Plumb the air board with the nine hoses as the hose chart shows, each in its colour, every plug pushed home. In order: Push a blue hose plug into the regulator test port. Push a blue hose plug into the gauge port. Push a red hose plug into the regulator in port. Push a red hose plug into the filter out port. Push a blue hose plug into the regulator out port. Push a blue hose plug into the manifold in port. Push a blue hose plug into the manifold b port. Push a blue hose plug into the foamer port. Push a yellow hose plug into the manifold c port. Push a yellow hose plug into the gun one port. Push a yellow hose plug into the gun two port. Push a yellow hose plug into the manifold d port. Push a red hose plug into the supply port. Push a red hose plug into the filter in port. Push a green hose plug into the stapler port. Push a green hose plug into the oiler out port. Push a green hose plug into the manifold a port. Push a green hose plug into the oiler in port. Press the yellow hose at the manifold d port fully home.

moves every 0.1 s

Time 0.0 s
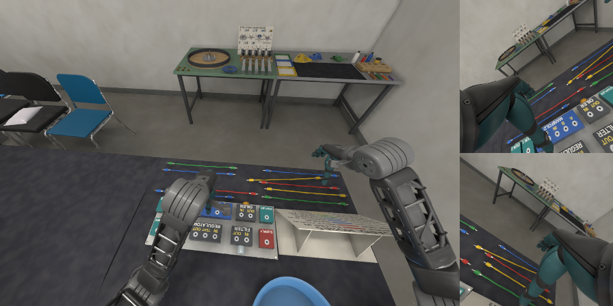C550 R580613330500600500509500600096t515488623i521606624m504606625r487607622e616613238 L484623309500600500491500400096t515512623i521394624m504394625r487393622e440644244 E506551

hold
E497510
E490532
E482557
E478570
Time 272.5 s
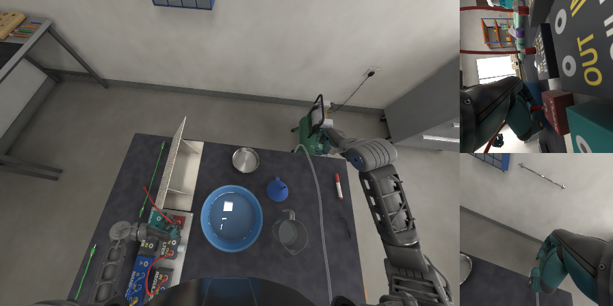C568 R588641315484599505526500597012t517528607i517566607m507544574r490541566e619623208 L440696245561553559430500572002t517465606i518442608m507454563r490457556e413625161 E500569

L499511497
L499511497
L498511497
hold
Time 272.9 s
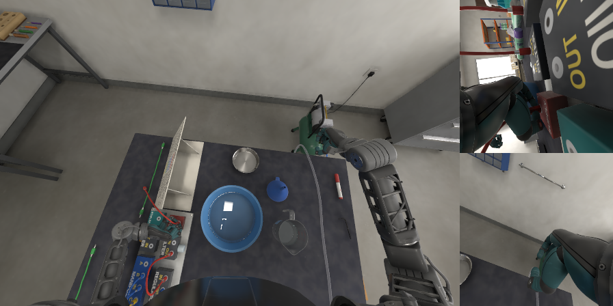C568 R588641316484599505526500597012t517528607i517566607m507544574r490541566e619623208 L441699244561553559430500572001t516465606i518442608m507454563r490457556e413626162 E500569

hold
hold
hold
L499501498
L500498499
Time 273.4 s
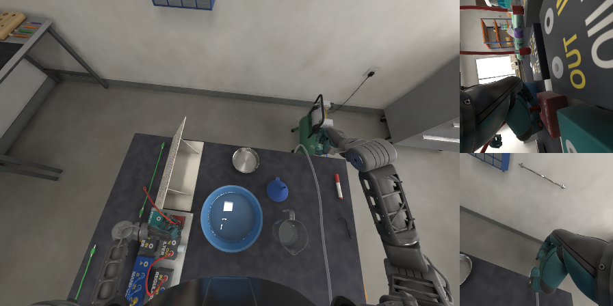C568 R588641315484599505526500597012t517528607i517566607m507544574r490541566e619623208 L441699244561553559430500572002t517465606i518442608m507454563r490457556e413626162 E500569

L500497499
hold
hold
L499499499
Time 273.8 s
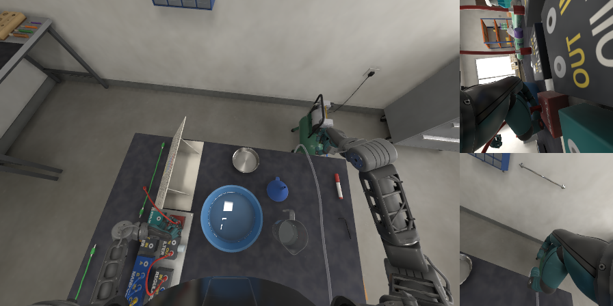C569 R588640311484599504524500597012t517528607i517566607m507544574r490541566e621623205 L442699238560553560429500571002t518465606i518443608m507454563r490457556e415626154 E500569

hold
Li504518488
Lt501487493i503512492m500501502r500501502
Lt500497498i500501497m500501506r500501505
Lt499505500i499493499m500503509r500502509
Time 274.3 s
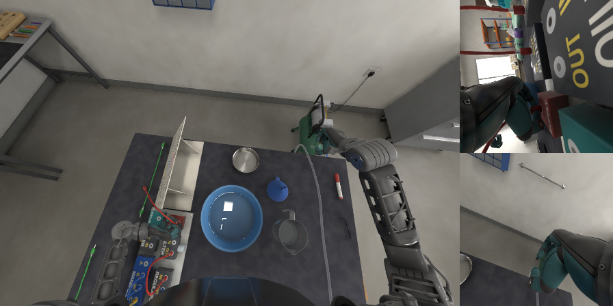C568 R588640315484599505526500597012t517528607i517566607m507544574r490541566e619623208 L441699245561553559430500572002t518466606i518441608m507456566r490458559e413626162 E500569

Lt500507501i499492500m500501508r500502509
Lt500507501i499492500m500501504r500501507
Lt500504500i500496500m500499503r500500505
Lt500501500i500499500
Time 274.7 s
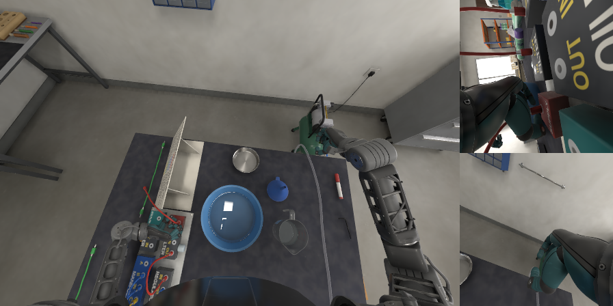C568 R588641315484599505526500597012t517528607i517566607m507544574r490541566e619623208 L440698244561553559430500572013t517473607i517433608m507457573r490460567e413626161 E500569

Lt500499499i500501500
Lt500499500r500500502
Li500501500r500500501
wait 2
L497497496r499500500
L491492490
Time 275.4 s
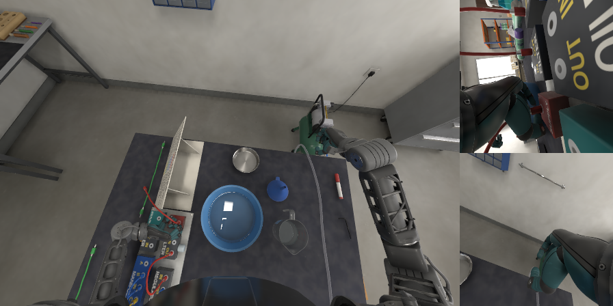C568 R588641315484599505526500597012t517528607i517566607m507544574r490541566e619623208 L440698244561553559430501572012t518472607i517434608m507456574r490460568e413626161 E500569

L483485484r500500499e498487487
L476479481499500502500e496483484
L468470482496500505500e490478483
L461464484492500508500r500500499
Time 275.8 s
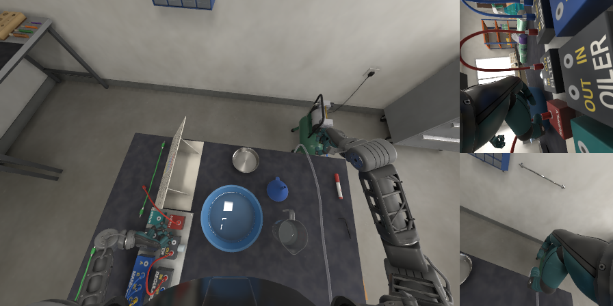C568 R588641315484599504526500597012t517528607i517566607m507544574r490541566e619623208 L431690237559557558430500572011t517472607i517434608m507456574r490460567e410619155 E500569

L456461490489500510500
L454462497487501512500
L455467506486505515500
L457474513486511516500
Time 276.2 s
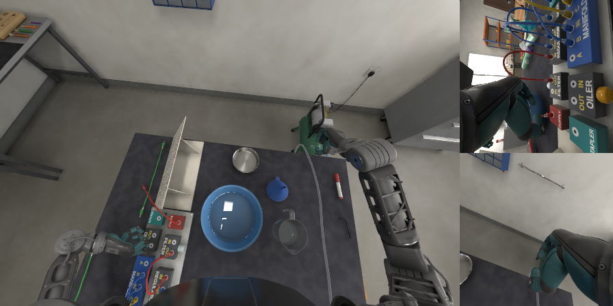C568 R588641315484599504526500597012t517528607i517566607m507544574r490541566e619623208 L412675235549575545432500573011t517472607i517434608m507456574r490460566e398609154 E500569

L461484521488518515500
L467493526491524513500
L474500530493527511500e453497559
L479505532495529510500e457492563
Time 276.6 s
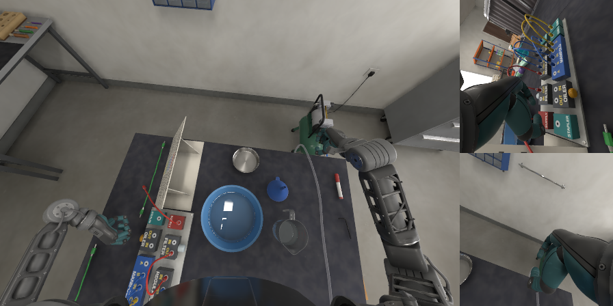C568 R588641315484599504526500597012t517528607i517566607m507544574r490541566e619623208 L398672243543588520458500591011t517472607i517434608m507456574r490460566e377606174 E500569

L483509534497529509500e456477569
L483513534499528508500e461469571
L485514532499526507500e476479563
L489515529500523506500e492497550
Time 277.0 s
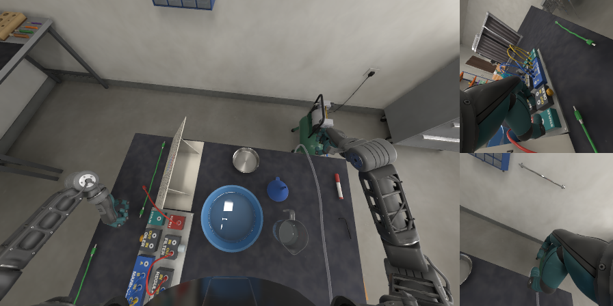C568 R588641315484599505526500597012t517528607i517566607m507544574r490541566e619623208 L391677257536593501496500600011t517472607i517434608m507456574r490460566e363598201 E500569

L494517528501522506500e504515538
L496523532501524506500e514530534
L499527537502526506500e518531538
L502530540502527505500e518522543
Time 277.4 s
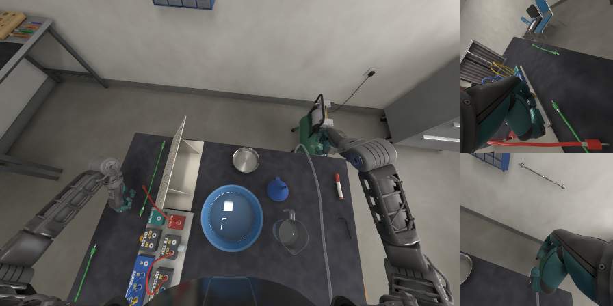C569 R588640311484599504524500597012t517528607i517566607m507544574r490541566e621623205 L389685261528596492528500596011t517472607i517434608m507456574r490460566e369606209 E500569

L502530538502526504500e515513544
L501528531502522503500e514509536
L500525523501518501500
L499519514501512500500
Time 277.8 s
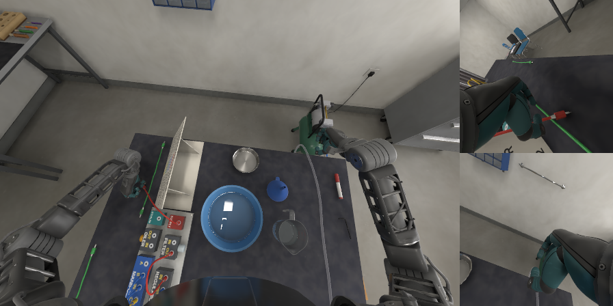C568 R588641315484599505526500597012t517528607i517566607m507544574r490541566e619623208 L388697282520597485558501581011t517472607i517434608m507456574r490460566e374611232 E500569

L499514508501506500500
L498507503
hold
hold
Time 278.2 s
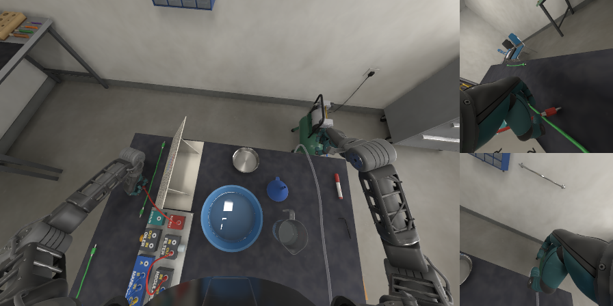C568 R588641315484599504526500597012t517528607i517566607m507544574r490541566e619623208 L388701284519597485562500578011t517472607i517434608m507456574r490460566e376613234 E500569

L501501500500501501500
L500505501501501502500
L500510502502501503500
L498515502504502504500
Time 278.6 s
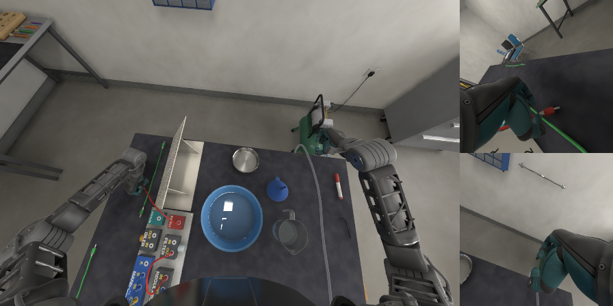C568 R588641315484599505526500597012t517528607i517566607m507544574r490541566e619623208 L388703284517598486563500577011t517472607i517434608m507456574r490460566e377614234 E500569

L497517502505503505500
L496517502503502504500
L497514502
L498510502
